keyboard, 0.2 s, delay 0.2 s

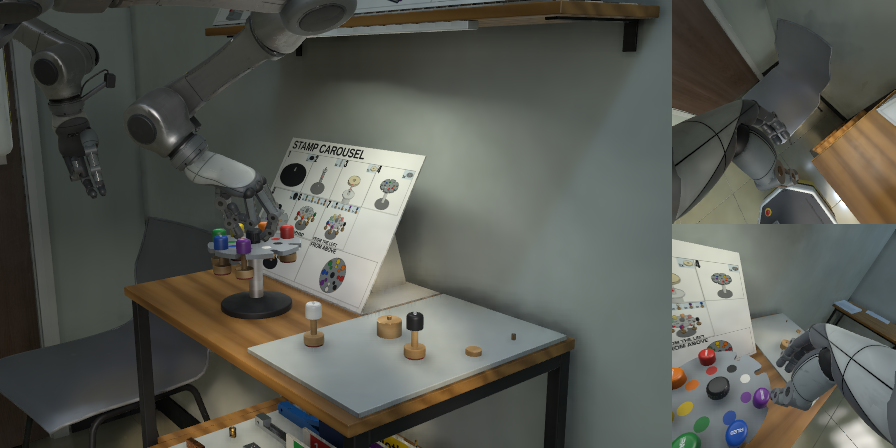R -140 273 1173, 16 95 27, 93 -5 -36, 34, tips 14 25 135, 26 75 136, 7 76 135, -11 44 71. L -470 238 1435, 37 86 -34, 37 -48 -80, 49, tips 13 -18 134, 26 -84 136, 7 -84 136, -11 -43 72. Base. Camera 1238, 0 22 98, 100 1 0

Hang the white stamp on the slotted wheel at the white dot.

R> d23 f12 s35 i1 e5 l1 x1 L> x1
